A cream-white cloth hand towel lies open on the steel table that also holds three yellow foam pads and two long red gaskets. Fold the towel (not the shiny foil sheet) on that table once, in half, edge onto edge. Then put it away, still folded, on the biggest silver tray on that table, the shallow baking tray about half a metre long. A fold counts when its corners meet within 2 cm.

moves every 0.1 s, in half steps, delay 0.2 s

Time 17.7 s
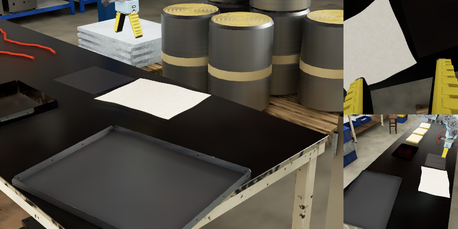C524 R457633729500600500432500573092e433546681

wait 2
R504500498498498499500
R509504495500496497500
R515506491498492496500
R516510487497490495500e505510497
R528508484495488493500e510518487
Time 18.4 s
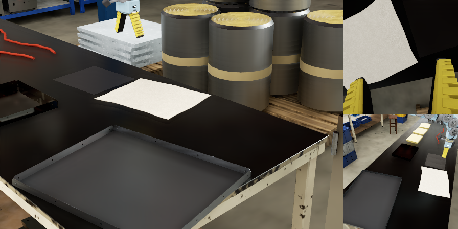C524 R458632729501600500431501572092e433547681

R520514481493486492500e506522487
R530512478495484491500e507530485
R530512478495482491500e505532481
R534512473493480489500e506532479
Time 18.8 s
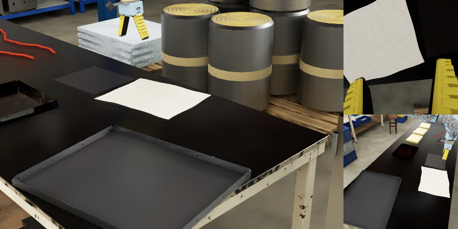C524 R463635725506600496425507565092e435550679

R531510471493480492500e506534477
R532508469493482492500e502532471
R533506468495482491500e505534474
R530500468496484492500e502532468
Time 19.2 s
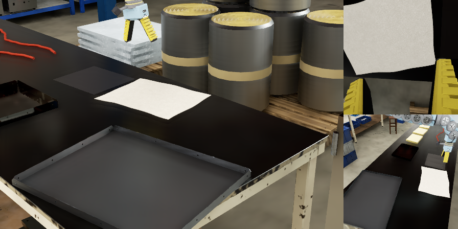C524 R469637720514599493417515553092e437557675

R527498463495486493500e501528470
R528492461497486495500e500524467
R528488458497490498500e499522466
R526486451497494498500e498516468
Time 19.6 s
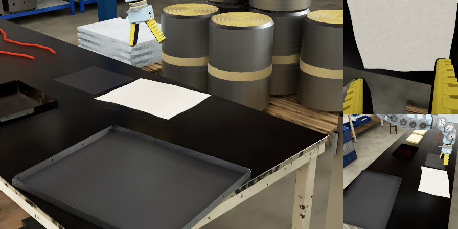C524 R476637712520598491412522542092e437564668

R528478451498496499500e498512468
R528476445e500504467
R526476441500504503500e502502468
R527472437502508504500e500498467
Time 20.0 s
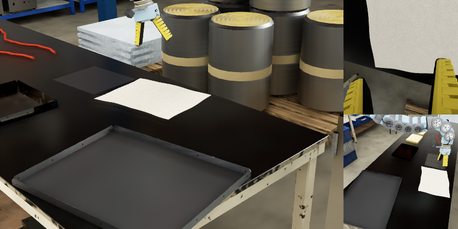C524 R482633702522597492410524536092e436568660

R523474432502508507500e503494467
R523472429504510508500
R517478430503512510500
R516480428503514510500
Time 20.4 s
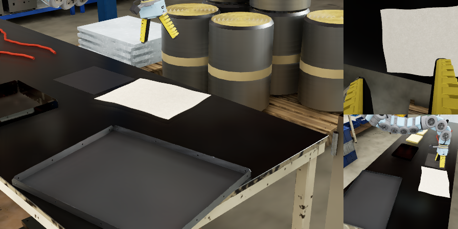C524 R488627688519598493411520540092e436568652

R515478430503514510500e507472472
R506484434501514511500
R506478434504514511500e508468473
R506484441504512511500e509478476
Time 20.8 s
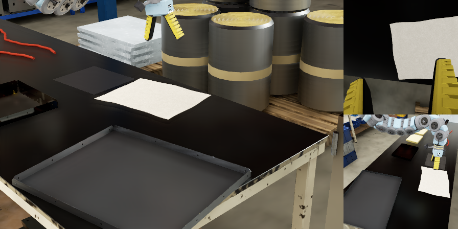C524 R491623673512599495414513549092e436568646

R501492450503510510500
R497504462503510510500
R495502471501508508500
R499496479501504506500e503486490
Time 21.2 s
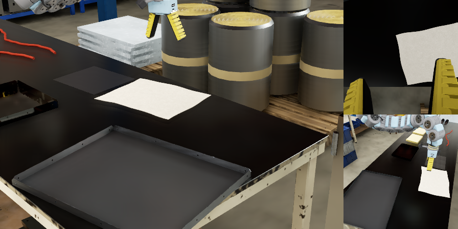C524 R493618660506600499418506556092e437563641

R499496489500502503500e502488494
Re502492497
R500500500
hold
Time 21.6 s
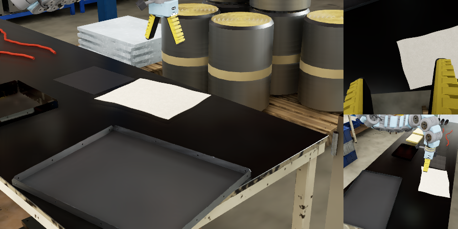C524 R492618654500600500420500561092e438562639

hold
hold
R500506500
R500516500e501520498
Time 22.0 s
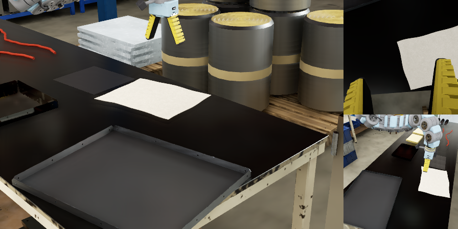C524 R492618654500600500421500561092e438561639

R498528499
R498540499e500538497
R502546501e501546498
R498548499e501550498
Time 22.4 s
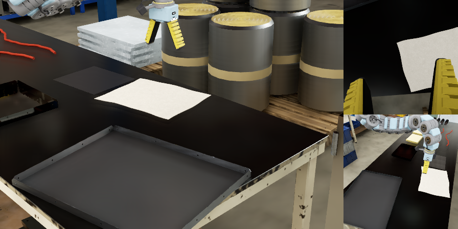C524 R492623654500600500420500561092e438565639

R500544500e500546500
R500546500e500546500
R500544500e500546500
R500542500e500544500
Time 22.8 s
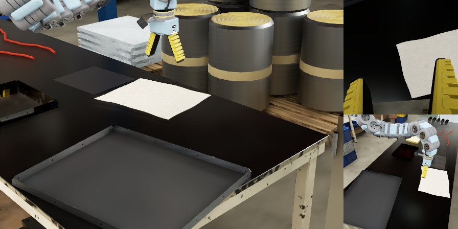C524 R492634654500600500420500561092e438575639

R500544500e500544500
R500544500e500544500
R500544500e500546500
R500544500e500546500
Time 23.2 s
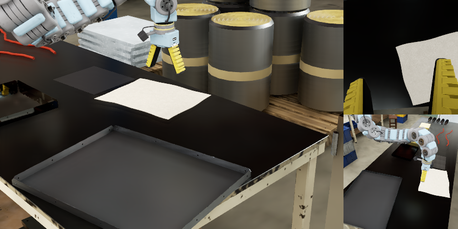C524 R492644654500600500420500561092e438585639

R500546500e500546500
R500544500e501544498
R500542500e500544500
R500540500e500542500
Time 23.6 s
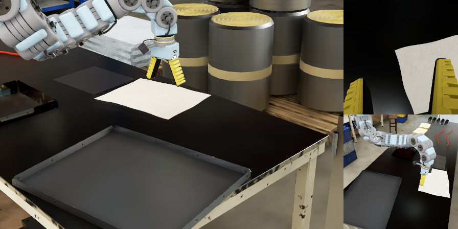C524 R492654654500600500420500561092e438595639

R500532500e502538501
R500518500
hold
hold
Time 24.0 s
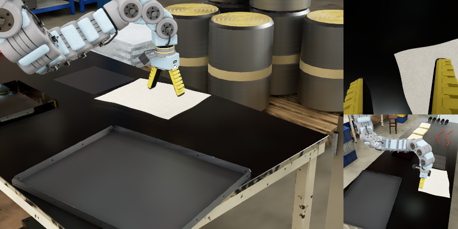C524 R492662654500600500420500561092e438604639

hold
hold
R502506501500500500460
R505524504502500501460e508522496
R508546506502500501460
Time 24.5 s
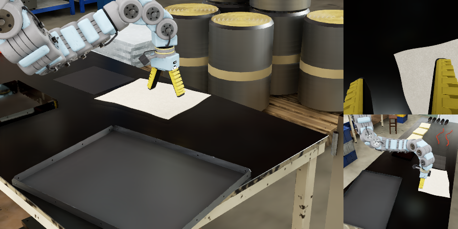C524 R492662654500600500420500561092e438604639

R508564509500500500471
R508568506
R505560504
R503554500
